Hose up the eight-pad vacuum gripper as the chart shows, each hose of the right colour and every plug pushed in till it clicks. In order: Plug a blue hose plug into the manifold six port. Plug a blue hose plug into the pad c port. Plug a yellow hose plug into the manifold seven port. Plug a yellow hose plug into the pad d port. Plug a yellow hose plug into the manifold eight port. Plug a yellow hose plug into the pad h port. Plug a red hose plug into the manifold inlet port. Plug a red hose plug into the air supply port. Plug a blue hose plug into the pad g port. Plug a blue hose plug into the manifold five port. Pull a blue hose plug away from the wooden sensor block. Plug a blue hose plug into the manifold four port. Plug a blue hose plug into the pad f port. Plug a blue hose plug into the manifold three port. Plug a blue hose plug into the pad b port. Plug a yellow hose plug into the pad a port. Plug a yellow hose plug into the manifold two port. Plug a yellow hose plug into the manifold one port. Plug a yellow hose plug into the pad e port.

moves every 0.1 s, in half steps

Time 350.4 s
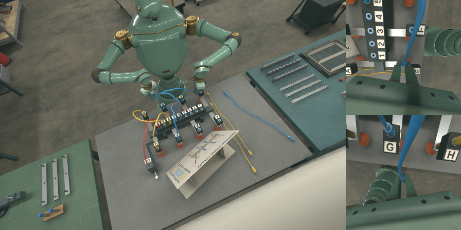C560 R435740420508599492426500432013e358683434 L509725416486599499482498598013e568673470

B504539479
B504534482
B503529485
B502524487
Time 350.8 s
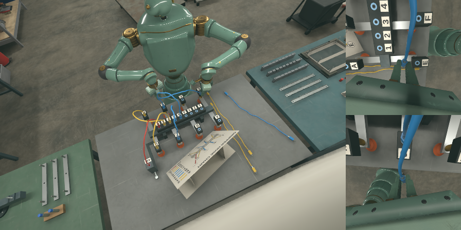C560 R445740421507599491422500437013e368683439 L519725413486599500488498599013e580673463

B502520489
B502514492
B501509495
hold
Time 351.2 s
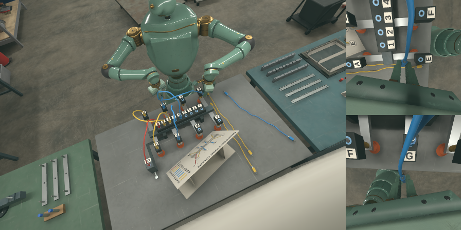C560 R448740421507599491421500439013e372683442 L522725412486599500490498599013e585673460

hold
hold
hold
hold
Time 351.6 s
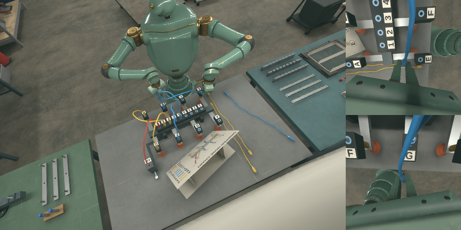C560 R448740421507599491421500439013e372683442 L522725412486599500490498599013e585673460

hold
R520486498492510494500 L478494479498504513500
R541474492481522488500 L459490456498506524500
R549468488477526486500 L453490448497506530500
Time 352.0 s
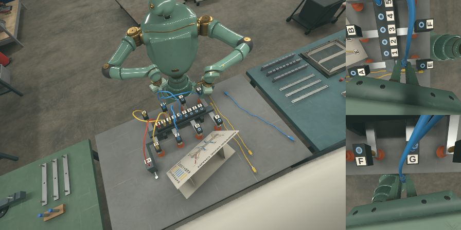C560 R454736420511598481415499448013e374681441 L516724406475597500493498600013e583675458

R549468488477526486500 L450490445496508531500
R547468489477524486500 L449492447497508530500
R549468488475524488500 L448492450497508530500
R553468487474524489500 L450488454497510530500
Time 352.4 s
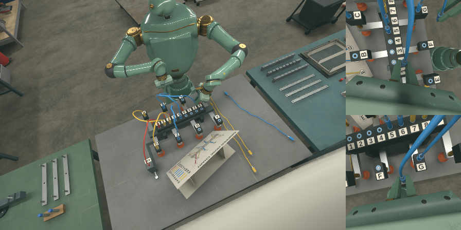C560 R464729417514591462406500465013e381678437 L505722395455589501500498600013e576681453

R558468490472522490500 L454484455499510531500
R561468490471520492500 L457486458500510530500
R561470490471518492500 L456492461500510530500
R564478493469518493500 L455502463502512528500
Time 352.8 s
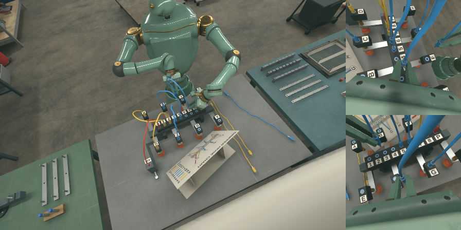C560 R476723414513582444403500478013e397672433 L497720386439579506508499600013e566686448

R560490494469516493500 L456516467502512526500
R545514496476512495500 L470530479499506517500
R528534498487506498500 L486540494500502508500
R514536501 L494534500
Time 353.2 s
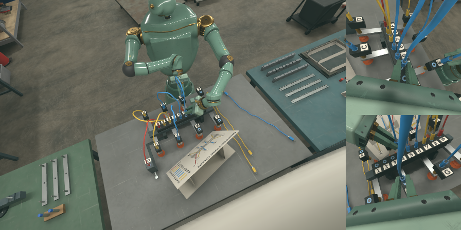C560 R486726413509570429401500487013e412673431 L491727382429570511514499599013e557692445

R504528502 L499526499
R500518503 L499516501
R499510501 L499508501
hold
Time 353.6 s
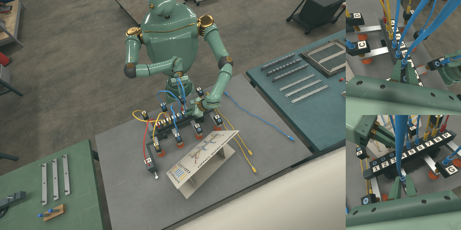C560 R487730413510570429401500487013e413676431 L491730381429570511514499599013e556694445

hold
L499500501
hold
R501500501
hold
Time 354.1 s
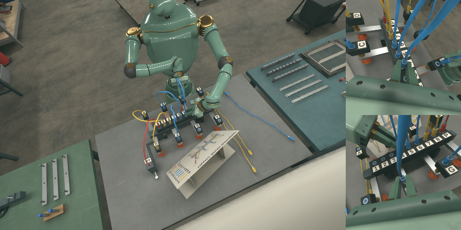C560 R486730413510570430401500487013e413676431 L490730381429570511514499599013e556694445

R497502500 L500502500
R493506498 L501504499
R494508500 L503506500
R500508503 L501508501
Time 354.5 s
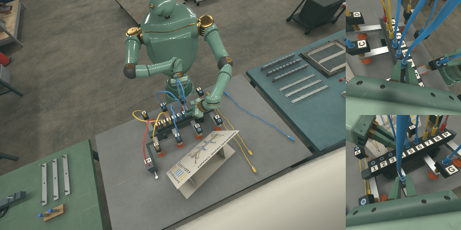C560 R486731412510570430401500486013e412677431 L491731381429570511514499599013e555694445

R501510504 L501512501
R500510503 L501512501
hold
R499504501 L500504500
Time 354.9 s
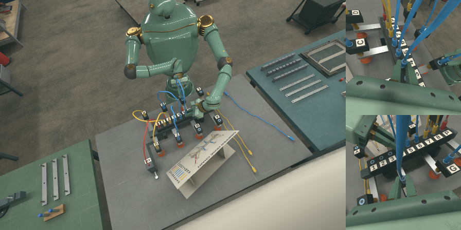C560 R486733413510570429401500486013e413678431 L491733381429569511514499599013e555695445

hold
hold
R499512501 L501510501
R497520503 L501516501
R497522503 L500520500
